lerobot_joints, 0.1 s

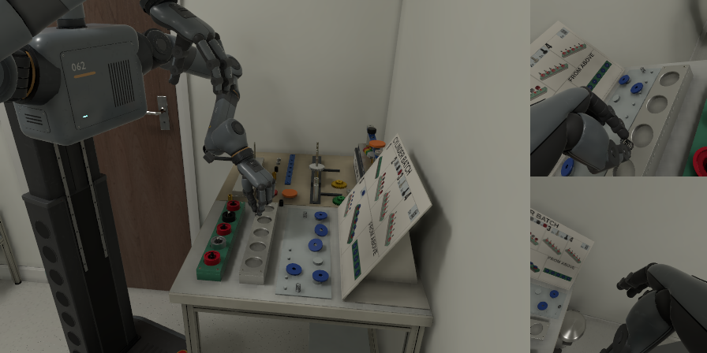R joints 83 65 -40 114 -103 102 -118, 469 -84 489, 0 0 -100, 100 0 0, 96, tips 17 -13 122, 29 106 123, 6 107 125, -18 107 121. L joints 22 72 -69 129 1 -50 78, 453 161 89, 7 -3 -100, -97 24 -8, 0, tips 16 -35 123, 24 -58 125, 6 -44 69, -13 -41 61. Torso joints 790. Base. Camera 907 -680 645, -41 80 -43, 89 46 0
{"right_j1.pos": 83.2, "right_j2.pos": 65.2, "right_j3.pos": -39.8, "right_j4.pos": 114.1, "right_j5.pos": -103.0, "right_j6.pos": 101.9, "right_j7.pos": -118.1, "right_grip.pos": 100, "right_thumb_x.pos": 16.8, "right_thumb_y.pos": -12.7, "right_thumb_z.pos": 121.9, "right_index_x.pos": 29.1, "right_index_y.pos": 106.0, "right_index_z.pos": 123.5, "right_middle_x.pos": 5.6, "right_middle_y.pos": 107.0, "right_middle_z.pos": 124.6, "right_ring_x.pos": -18.0, "right_ring_y.pos": 106.8, "right_ring_z.pos": 121.1, "left_j1.pos": 22.5, "left_j2.pos": 72.1, "left_j3.pos": -69.1, "left_j4.pos": 129.0, "left_j5.pos": 1.1, "left_j6.pos": -49.6, "left_j7.pos": 78.4, "left_grip.pos": 0, "left_thumb_x.pos": 16.4, "left_thumb_y.pos": -35.1, "left_thumb_z.pos": 123.5, "left_index_x.pos": 24.5, "left_index_y.pos": -57.9, "left_index_z.pos": 125.2, "left_middle_x.pos": 5.6, "left_middle_y.pos": -43.6, "left_middle_z.pos": 68.7, "left_ring_x.pos": -13.3, "left_ring_y.pos": -41.3, "left_ring_z.pos": 60.9, "t1.pos": 790.2, "forward.pos": 0.0, "left.pos": 0.0, "turn_left.pos": 0.0}

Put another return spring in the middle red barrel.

{"right_j1.pos": 83.1, "right_j2.pos": 65.2, "right_j3.pos": -39.8, "right_j4.pos": 114.1, "right_j5.pos": -103.0, "right_j6.pos": 101.9, "right_j7.pos": -118.1, "right_grip.pos": 100, "right_thumb_x.pos": 16.8, "right_thumb_y.pos": -12.7, "right_thumb_z.pos": 121.9, "right_index_x.pos": 29.1, "right_index_y.pos": 105.9, "right_index_z.pos": 123.5, "right_middle_x.pos": 5.6, "right_middle_y.pos": 107.0, "right_middle_z.pos": 124.6, "right_ring_x.pos": -18.0, "right_ring_y.pos": 106.8, "right_ring_z.pos": 121.1, "left_j1.pos": 19.3, "left_j2.pos": 69.1, "left_j3.pos": -70.7, "left_j4.pos": 133.0, "left_j5.pos": -4.4, "left_j6.pos": -55.6, "left_j7.pos": 79.7, "left_grip.pos": 0, "left_thumb_x.pos": 17.7, "left_thumb_y.pos": -40.8, "left_thumb_z.pos": 122.0, "left_index_x.pos": 24.5, "left_index_y.pos": -52.0, "left_index_z.pos": 123.5, "left_middle_x.pos": 5.6, "left_middle_y.pos": -43.6, "left_middle_z.pos": 68.6, "left_ring_x.pos": -13.2, "left_ring_y.pos": -41.3, "left_ring_z.pos": 60.8, "t1.pos": 790.2, "forward.pos": -0.2, "left.pos": 0.0, "turn_left.pos": 0.0}
